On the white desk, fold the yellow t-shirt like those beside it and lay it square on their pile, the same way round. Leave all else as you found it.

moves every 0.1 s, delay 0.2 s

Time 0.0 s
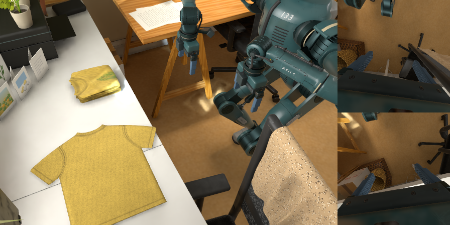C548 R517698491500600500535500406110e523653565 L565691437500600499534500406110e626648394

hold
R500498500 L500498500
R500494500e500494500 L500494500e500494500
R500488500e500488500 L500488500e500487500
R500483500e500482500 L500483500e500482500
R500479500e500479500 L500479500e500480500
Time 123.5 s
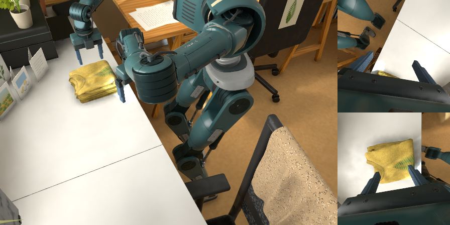C548 R419698499500600500589500546080e450636568 L470684437500600500424500435109e491606368

R511483521500496499505 L500500500
R511485522500495499500
R511486523501493500505
R512488524501493500500
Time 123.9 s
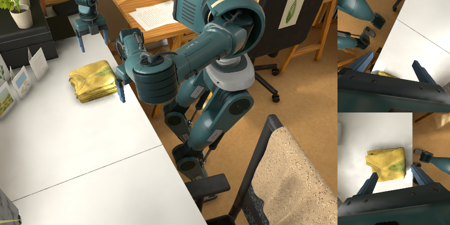C548 R423689508500600500586501552092e453630577 L470684437500600500424500435109e491606368

R513489524500493500504
R513491524500494499500
R512492525500494499504
R512493524500494500500
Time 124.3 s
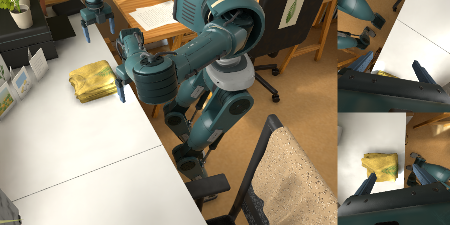C548 R429683518499600500580501560101e459627587 L470684437500600500424500435109e491606368

R512495523500495500503
R511496522501496500500
R510497520501496500500
R509498518500496499500
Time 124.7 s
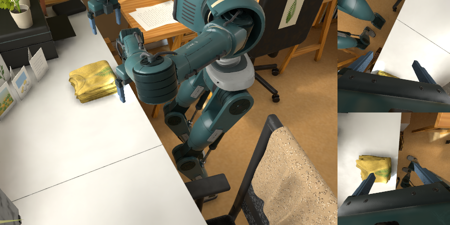C548 R434680529500600499574501567108e468624597 L470684437500600500424500435109e491606368

R508499515500497499500
R504499509
R501500502
hold
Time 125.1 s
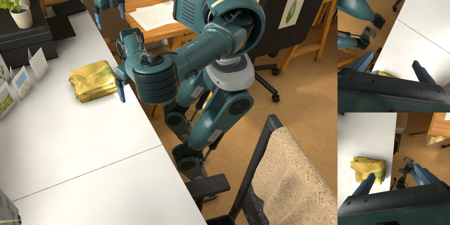C548 R438679536500600500571500571108e474622602 L470684437500600500424500435109e491606368

hold
hold
hold
hold
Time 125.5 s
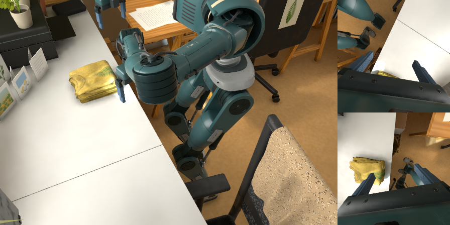C548 R438679537500600500570500571108e475622603 L470684437500600500424500435109e491606368

hold
hold
hold
hold
